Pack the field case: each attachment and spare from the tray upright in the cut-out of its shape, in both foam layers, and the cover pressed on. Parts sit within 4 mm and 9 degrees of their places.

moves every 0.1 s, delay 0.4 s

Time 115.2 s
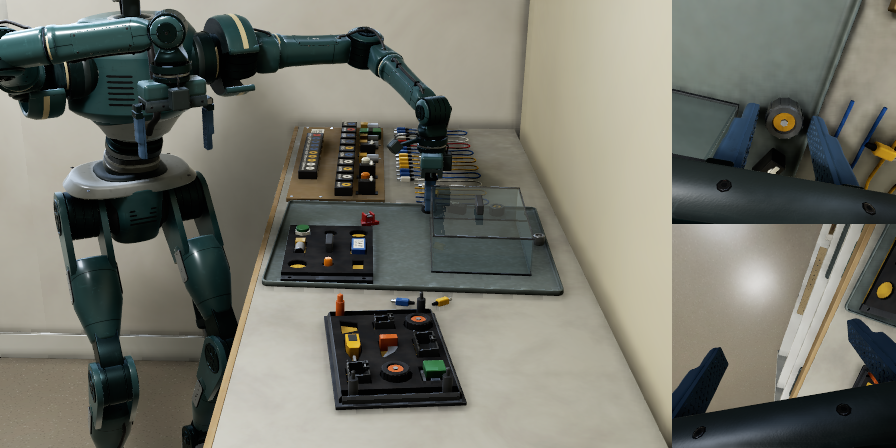C522 R430633658500600500588500547110e355588657 L553692751500600500505500600045e517616813

L500500500500500500460
L500500500500500500465
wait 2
L500497500
L500484500
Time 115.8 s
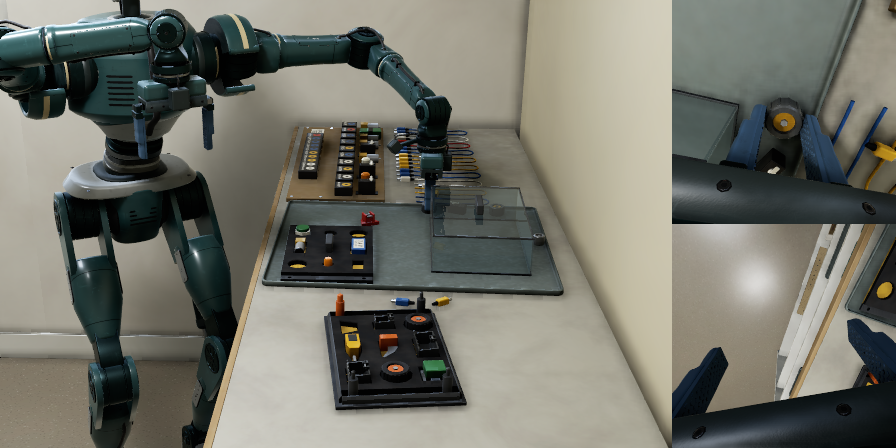C522 R430633658500600500588500547110e355588657 L553692751500600500505500600032e517616813

L500469500
L499456499
L497452497
L485462485500502500500
L473475472500504500500
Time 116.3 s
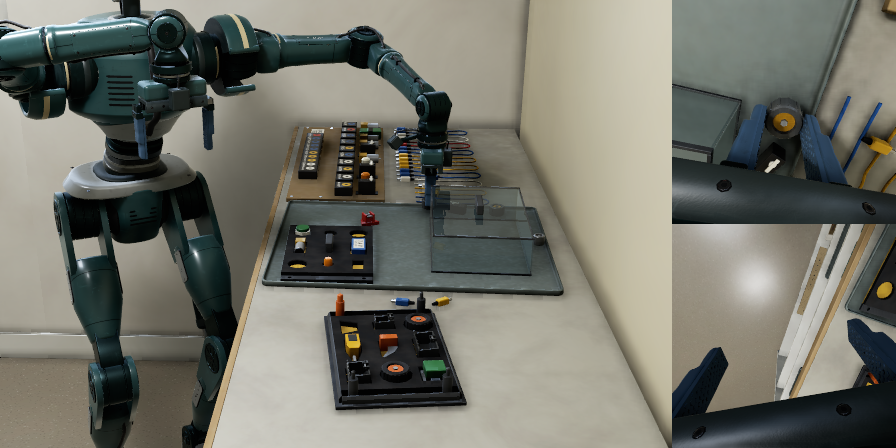C522 R430633657500600500588500547110e355588657 L553688751500600500505500600032e517615814

L465488464501506501500
L464496463501506501500
Re501500500 L462500462500507501500e508501475
L462501462499508500500
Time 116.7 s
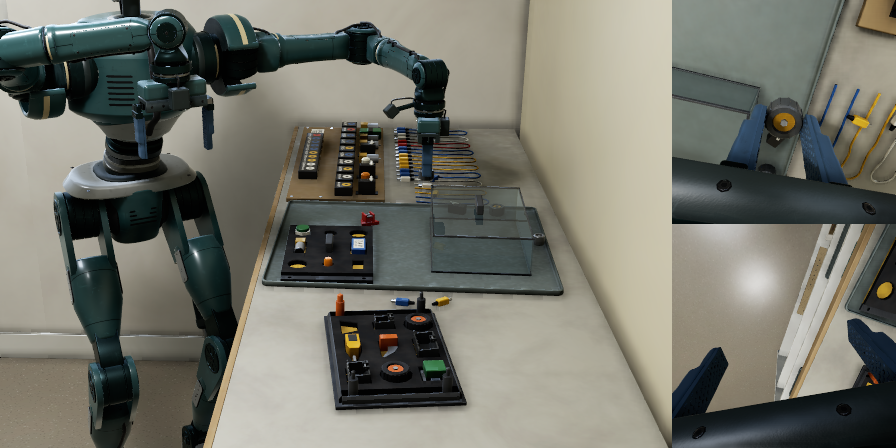C522 R430633658500600500588500547110e355588657 L550672748500600500506500600032e516614815

L463503462499508500500
L463509463500507501500
L465515465500506501500
L468520468500505500500
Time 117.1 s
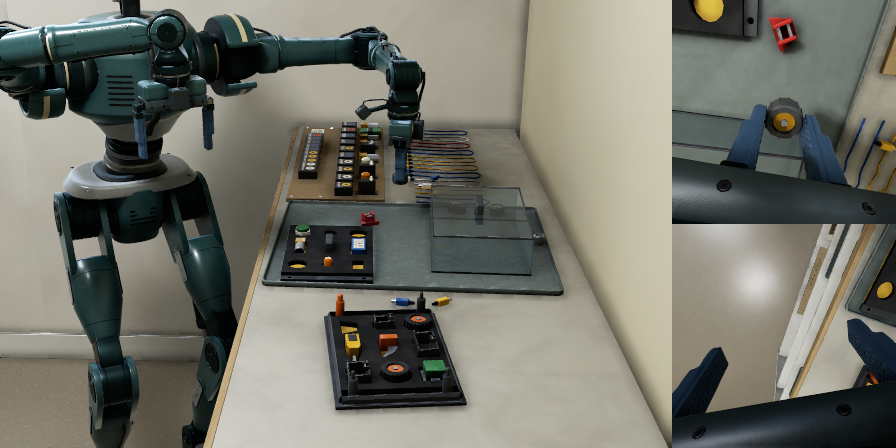C522 R430633658499600500588500547110e355588657 L533669731499600501517499599032e520615806

L476523476499503500500
L485524485499502500500
L493516493
hold
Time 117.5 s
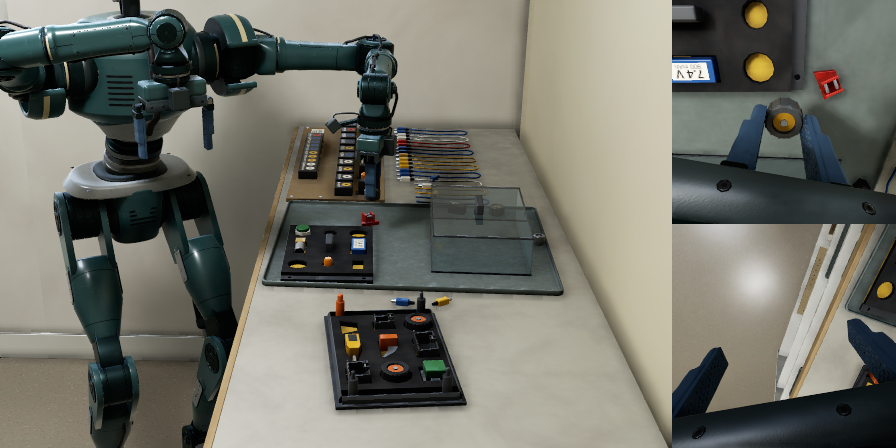C522 R430633657500600500588500547110e355588657 L518673715499600501526499596032e522617792

L500500500
hold
L500501500
L501509501
